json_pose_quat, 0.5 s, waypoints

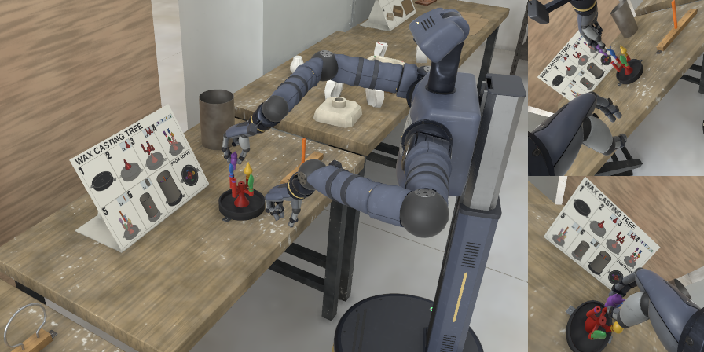R 606 95 997, 10 0 -100, 97 -20 9, 12, tips 15 32 124, 24 60 125, 6 58 125, -10 43 56, -22 42 51. L 405 302 962, 1 0 -100, -82 57 -1, 30, tips 15 -24 124, 24 -69 126, 6 -70 125, -10 -41 66, -21 -39 60. Base. Camera 160 1525 1887, 20 -82 -54, -97 -24 0
{"right": {"position": [0.606, 0.095, 0.997], "rotation": [0.030, 0.775, 0.630, 0.038], "gripper": 0.012, "thumb": [0.015, 0.032, 0.124], "index": [0.024, 0.060, 0.125], "middle": [0.006, 0.058, 0.125], "ring": [-0.010, 0.043, 0.056], "little": [-0.022, 0.042, 0.051]}, "left": {"position": [0.405, 0.302, 0.962], "rotation": [0.002, -0.464, 0.886, -0.002], "gripper": 0.030, "thumb": [0.015, -0.024, 0.124], "index": [0.024, -0.069, 0.126], "middle": [0.006, -0.070, 0.125], "ring": [-0.010, -0.041, 0.066], "little": [-0.021, -0.039, 0.060]}, "base": [0.000, 0.000, 0.000]}

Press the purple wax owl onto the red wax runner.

{"right": {"position": [0.608, 0.095, 0.968], "rotation": [0.029, 0.775, 0.630, 0.041], "gripper": 0.001, "thumb": [0.017, 0.052, 0.116], "index": [0.022, 0.050, 0.121], "middle": [0.005, 0.049, 0.121], "little": [-0.021, 0.042, 0.051]}, "left": {"position": [0.405, 0.301, 0.963]}}
